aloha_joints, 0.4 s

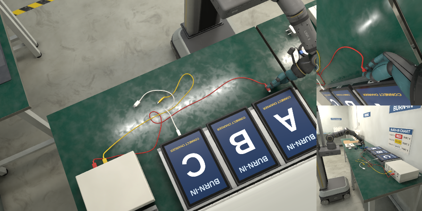R joints 0 65 17 68 -68 76 -57, 558 -91 826, 13 -99 -9, -11 7 -99, 1, tips 14 33 104, 18 46 106, 7 45 104. Torso joints 514. Base. Camera 877 -634 2081, -33 7 -94, 40 91 -7
[0.008, 1.127, 0.304, 1.178, -1.180, 1.324, -0.999, 0.01, 0.014, 0.033, 0.104, 0.018, 0.046, 0.106, 0.007, 0.045, 0.104, 0.514, 0.000, 0.000, 0.000]

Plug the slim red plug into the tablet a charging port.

[-0.004, 1.187, 0.301, 1.064, -1.162, 1.372, -1.072, 0.00, 0.016, 0.062, 0.089, 0.017, 0.033, 0.100, 0.004, 0.031, 0.096, 0.514, 0.000, 0.000, 0.000]
